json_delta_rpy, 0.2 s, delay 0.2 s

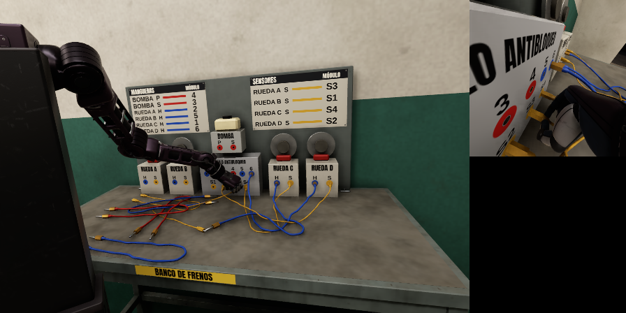R 269 -635 33, 37 -23 -90, -64 -77 -7, 1, tips 15 27 91, 16 44 92, 6 38 52, -9 36 47, -18 35 43. Base. Camera -689 -198 423, 88 -41 -22, -44 -90 -7

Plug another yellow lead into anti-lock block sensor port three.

{"arm": {"grip": 0.04, "thumb": {"thumb_x": -1.2, "thumb_y": -9.4, "thumb_z": 3.0}, "index": {"index_x": -2.0, "index_y": 10.1, "index_z": 5.0}}}
